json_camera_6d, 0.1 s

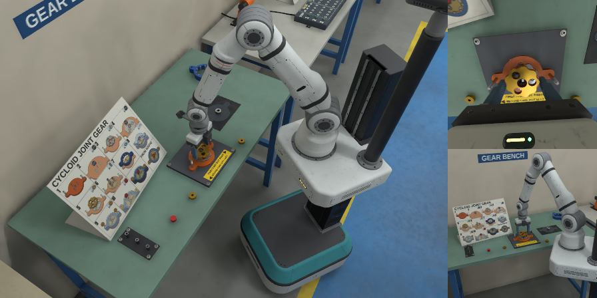R -91 0 1454, 0 62 78, 51 -67 54, 72. Base. Camera 1199, 0 -63 -78
{"arm": {"position": [-0.091, 0.000, 1.454], "rotation": [-0.863, -0.395, 0.316, 0.506, -0.675, 0.537], "gripper": 0.072}, "base": [0.000, 0.000, 0.000]}

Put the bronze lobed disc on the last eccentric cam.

{"arm": {"position": [-0.091, 0.001, 1.455], "rotation": [-0.862, -0.396, 0.316, 0.506, -0.675, 0.537], "gripper": 0.062}, "base": [0.000, 0.000, 0.000]}
